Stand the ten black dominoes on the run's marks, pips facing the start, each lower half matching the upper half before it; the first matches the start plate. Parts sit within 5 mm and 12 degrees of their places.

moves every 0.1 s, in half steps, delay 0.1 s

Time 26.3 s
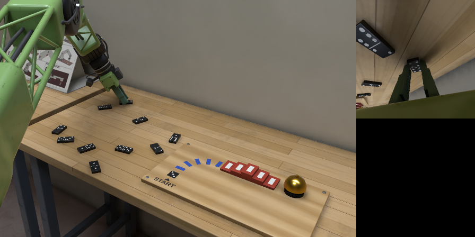C528 R461644556548588507486500599024e436536449

R500490500
R500482500
R500470500
R500464500
R500466500
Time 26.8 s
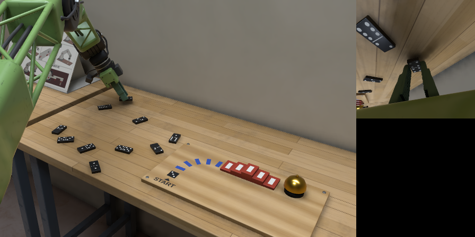C528 R461639556548588507485500599023e436533448

R500476500
R500490500
hold
R500500500
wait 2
R504500495498498499500
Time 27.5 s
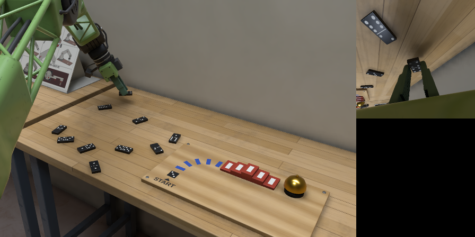C528 R461635556548588507486500599023e436530447

R512498487492494498500
R534496467483486495500
R557494447471478491500
R577490423459468489500
R590490409451462489500
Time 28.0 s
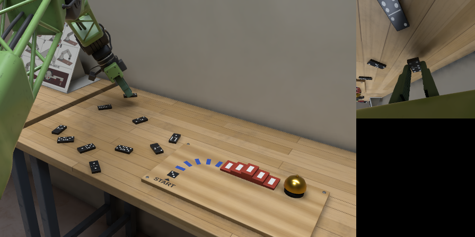C528 R470634547552586500473516595023e441523445

R594486402449462490500
R593484399447462494500
R591484399445462495500
R591484397444462497500
R591484399446462500500
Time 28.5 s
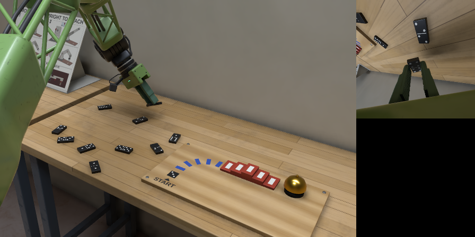C528 R494631521560578482445557561023e453509440

R591484399445464502500
R589484398444464503500
R589486398446464506500
R589486396445464508500
R589486398444466510500
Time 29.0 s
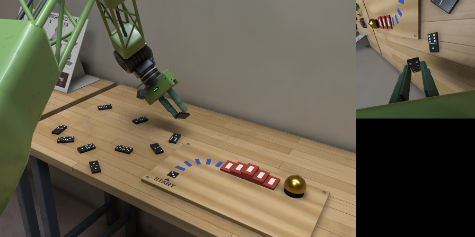C528 R518626493567567468430572506023e467499434

R589488398444466512500
R589488398443466514500
R587490397445466516500
R587490397444468518500
R588490395444468518500
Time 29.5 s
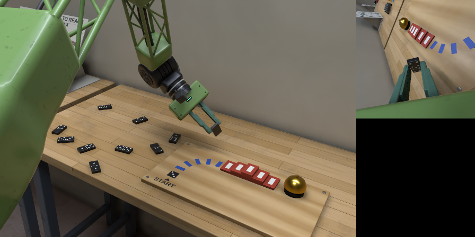C528 R542624466571557458430550449023e483492427

R585492397443468520500
R584498399445470520500
R581506402452474518500
R568524423467482513500
R551538451481490507500
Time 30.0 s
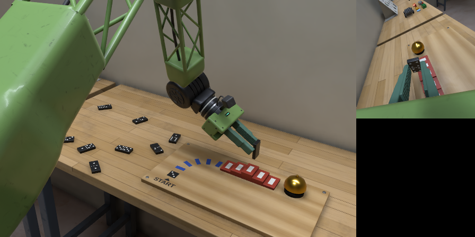C528 R562623441573549453442509419023e497489421

R531542474
R516536488
R506524495500500500500
R503516499
hold
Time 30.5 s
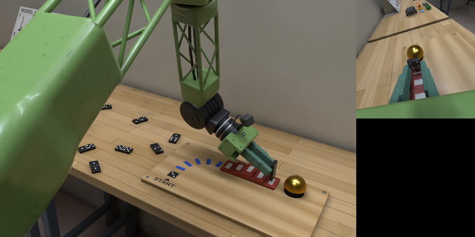C528 R570632433574547452445500416023e505496422

R500502500
hold
hold
R500500500500500500519
hold
hold
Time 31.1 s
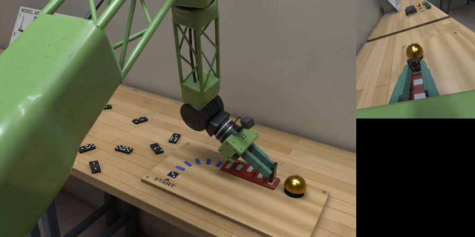C528 R570633433574547452445500416027e506497422

hold
hold
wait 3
R497498503
R492496506
R479488512
